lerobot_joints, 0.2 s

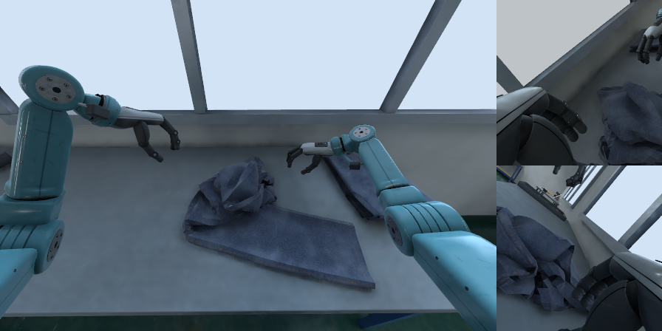R joints 69 19 -16 45 81 -84 -69, 655 -185 93, 6 37 -93, 32 87 37, 42, tips 15 19 124, 21 75 125, 4 75 125. L joints 65 33 -14 102 65 -102 17, 551 220 242, -8 -26 -96, -91 41 -3, 41, tips 15 -18 124, 21 -75 125, 4 -75 125. Torso joints 237. Base. Head 0 40. Camera 182 0 500, 77 0 -64, 0 -100 0
{"right_j1.pos": 69.1, "right_j2.pos": 18.8, "right_j3.pos": -16.3, "right_j4.pos": 45.1, "right_j5.pos": 81.0, "right_j6.pos": -84.2, "right_j7.pos": -68.9, "right_grip.pos": 43, "right_thumb_x.pos": 15.4, "right_thumb_y.pos": 18.5, "right_thumb_z.pos": 124.1, "right_index_x.pos": 21.0, "right_index_y.pos": 75.3, "right_index_z.pos": 125.1, "right_middle_x.pos": 3.7, "right_middle_y.pos": 75.2, "right_middle_z.pos": 125.0, "left_j1.pos": 65.3, "left_j2.pos": 32.9, "left_j3.pos": -13.7, "left_j4.pos": 102.2, "left_j5.pos": 65.0, "left_j6.pos": -102.4, "left_j7.pos": 17.2, "left_grip.pos": 43, "left_thumb_x.pos": 15.2, "left_thumb_y.pos": -18.5, "left_thumb_z.pos": 124.3, "left_index_x.pos": 21.2, "left_index_y.pos": -74.8, "left_index_z.pos": 125.1, "left_middle_x.pos": 3.8, "left_middle_y.pos": -75.0, "left_middle_z.pos": 125.3, "t1.pos": 236.8, "forward.pos": 0.0, "left.pos": 0.0, "turn_left.pos": 0.0, "pan.pos": 0.0, "tilt.pos": 40.0}

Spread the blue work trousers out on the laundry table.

{"right_j1.pos": 68.0, "right_j2.pos": 18.2, "right_j3.pos": -17.6, "right_j4.pos": 54.6, "right_j5.pos": 78.1, "right_j6.pos": -82.9, "right_j7.pos": -56.1, "right_grip.pos": 49, "right_thumb_x.pos": 15.4, "right_thumb_y.pos": 15.5, "right_thumb_z.pos": 124.1, "right_index_x.pos": 21.0, "right_index_y.pos": 78.3, "right_index_z.pos": 125.1, "right_middle_x.pos": 3.7, "right_middle_y.pos": 78.2, "right_middle_z.pos": 125.0, "left_j1.pos": 65.2, "left_j2.pos": 32.9, "left_j3.pos": -13.6, "left_j4.pos": 102.3, "left_j5.pos": 65.1, "left_j6.pos": -102.4, "left_j7.pos": 17.2, "left_grip.pos": 43, "left_thumb_x.pos": 15.0, "left_thumb_y.pos": -18.6, "left_thumb_z.pos": 124.3, "left_index_x.pos": 21.2, "left_index_y.pos": -74.9, "left_index_z.pos": 125.1, "left_middle_x.pos": 3.9, "left_middle_y.pos": -75.0, "left_middle_z.pos": 125.2, "t1.pos": 236.8, "forward.pos": -0.2, "left.pos": 0.1, "turn_left.pos": 0.0, "pan.pos": 0.0, "tilt.pos": 40.0}
